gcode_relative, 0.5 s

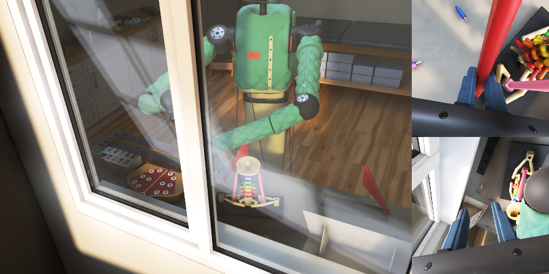R 829 -236 1195, 25 45 -85, -90 -22 -38, 34. L 666 -126 916, -28 44 -85, 84 54 0, 14. Base. Camera 2169 186 2097, -82 -22 -53, -22 97 -7

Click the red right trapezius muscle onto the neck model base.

T1 G91 G1 X0.0 Y0.2 Z0.0
T2 G91 G1 X43.7 Y-7.9 Z-20.2 A-0.7 B-0.1 C-0.1 S0.3
